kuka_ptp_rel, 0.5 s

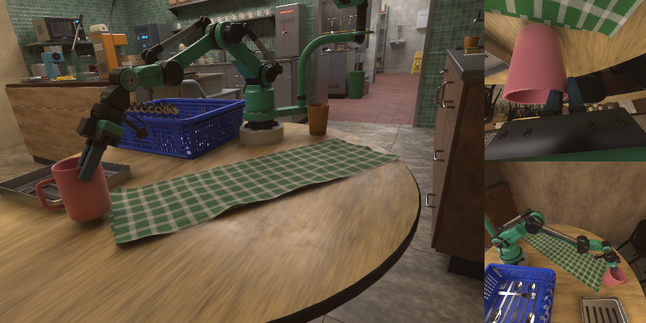R joints 48 56 110 -3 52 5, 372 -422 106, 38 -48 -79, 79 62 0, 8. Camera 868 -243 278, -91 18 -36, 22 97 -8

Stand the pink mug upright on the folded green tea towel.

PTP_REL {A1 -6.08, A2 -16.93, A3 13.86, A4 -0.71, A5 -0.16, A6 0.76}
GRIP(0.0)
